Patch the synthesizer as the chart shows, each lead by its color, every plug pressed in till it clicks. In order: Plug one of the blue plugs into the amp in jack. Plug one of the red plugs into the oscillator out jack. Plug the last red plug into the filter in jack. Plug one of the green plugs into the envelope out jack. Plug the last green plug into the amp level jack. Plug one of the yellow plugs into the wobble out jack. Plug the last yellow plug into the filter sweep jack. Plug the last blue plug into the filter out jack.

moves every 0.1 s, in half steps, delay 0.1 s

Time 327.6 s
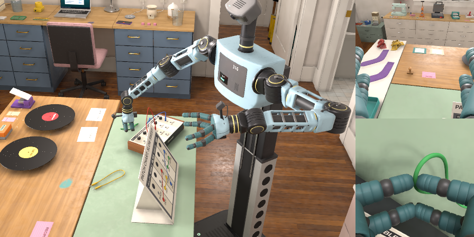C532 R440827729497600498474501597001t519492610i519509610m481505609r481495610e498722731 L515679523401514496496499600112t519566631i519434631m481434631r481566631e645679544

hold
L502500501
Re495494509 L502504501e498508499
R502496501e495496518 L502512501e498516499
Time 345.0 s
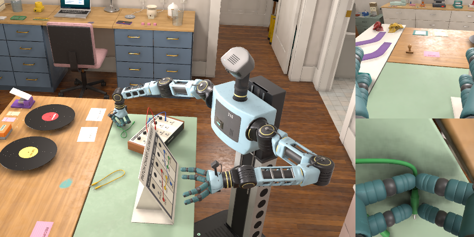C532 R425840762500600499424500565000t519494610i519508610m481510609r481490609e494761743 L515739523401514496496499600112t519566631i519434631m481434631r481566631e645739544

Rt500504497i500494496r500505498
hold
hold
hold
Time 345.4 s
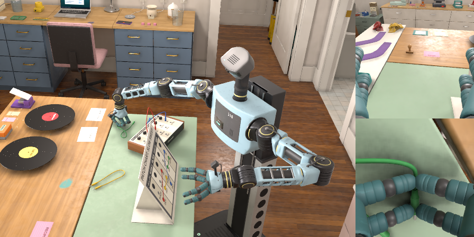C532 R425840762500600499424500565000t519494610i519507610m481508608r481491609e494761743 L515739523401514496496499600112t519566631i519434631m481434631r481566631e645739544

hold
hold
R502496501
R502490501
R502482501
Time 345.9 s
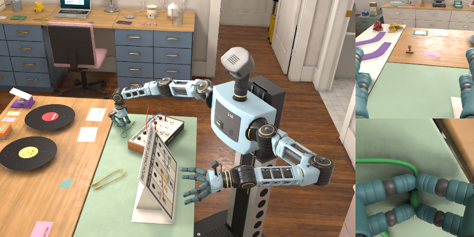C532 R425840762500600499424501565000t519494610i519507610m481508608r481492609e494761743 L515739523401514496496499600112t519566631i519434631m481434631r481566631e645739544

R503478499
R502474501r500504497
R503472499t500504497i500493496m500496498
R502472501i500493495m500495497r500505496
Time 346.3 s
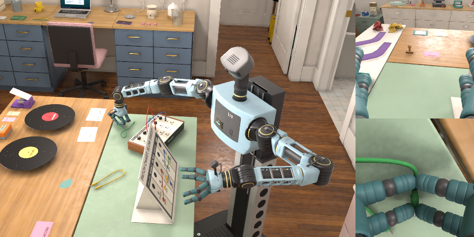C532 R425836762500600499424500565000t519494610i519507610m481508608r481492609e495759745 L515739523401514496496499600112t519566631i519434631m481434631r481566631e645739544

R503472499t500505497i500492495r500506496
Rt500505496i500492494m500494496r500506495
R501486498t500506496i500491494r500507495
Rt500506495i500491493m500493495
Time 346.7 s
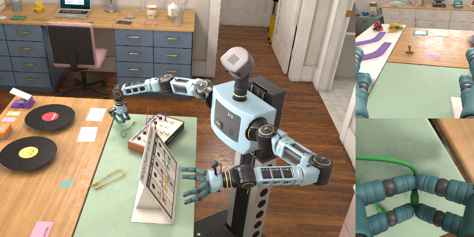C532 R424833762500600499424500565000t519494610i519507610m481508608r481492609e496757747 L515739523401514496496499600112t519566631i519434631m481434631r481566631e645739544

R502496501i500490493r500508494
Rt500507495i500489492m500492494r500509493
Rm500491494
Rt500507494i500489491m500491493r500510492
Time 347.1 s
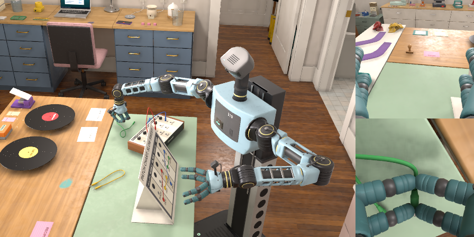C532 R424833762500600499424501565000t519494609i519507610m481508608r481492609e496757747 L515739523401514496496499600112t519566631i519434631m481434631r481566631e645739544

R510498503500506500500t500508494i500488491m500490493
R518498505499514502500t500508493i500487490m500490492r500511491
R531498510497524501500i500487489m500489491
R542498512496534503500t500509493r500512490
